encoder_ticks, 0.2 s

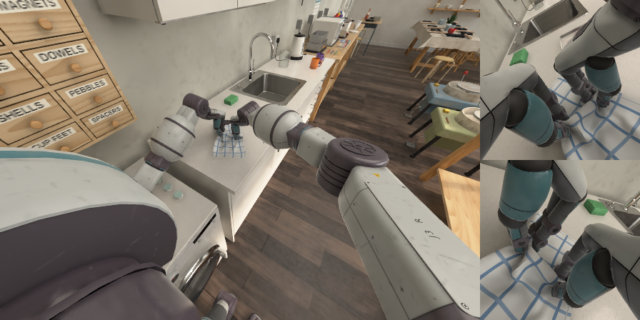R joints 83 -17 -97 49 -114 41 -152, 699 456 931, -3 7 -100, 68 74 3, 0, tips 21 45 153, 31 63 155, 6 61 153. L joints 21 38 9 101 35 -78 13, 654 526 963, 4 -7 -100, -98 -21 -2, 0, tips 21 -44 154, 30 -62 155, 6 -62 153. Torso joints 557. Head 33 49. Camera 109 42 1535, 55 36 -75, 54 -84 0
2998,1860,949,2601,749,2519,320,0,21,45,153,31,63,155,6,61,153,2282,2485,2155,3202,2449,1165,2191,0,21,-44,154,30,-62,155,6,-62,153,557,2424,2601

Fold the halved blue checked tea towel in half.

3000,1861,950,2604,748,2520,324,0,25,79,139,28,39,144,7,54,148,2285,2487,2156,3202,2451,1162,2191,0,25,-80,139,28,-38,144,7,-55,149,557,2424,2601
